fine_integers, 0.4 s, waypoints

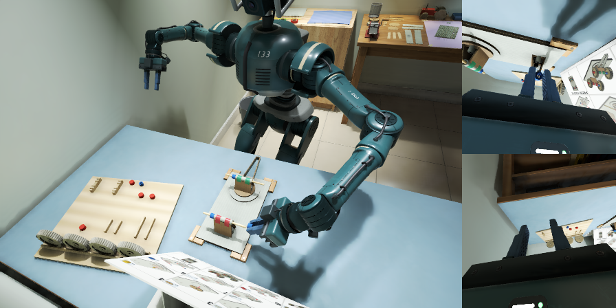R 359 -382 164, 53 28 -80, -48 88 -1, 39. L 541 375 83, 26 -66 -71, 93 36 0, 14. Base. Camera 805 630 712, -47 -55 -69, -71 70 -9
35897,-38240,16376,-6220,24307,2001,3921,54061,37503,8285,13768,20096,-5643,1398,0,0,0

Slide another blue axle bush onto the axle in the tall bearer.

35891,-38235,16361,-6220,24293,2007,3921,54145,37324,7838,13765,20089,-5654,813,0,4,7
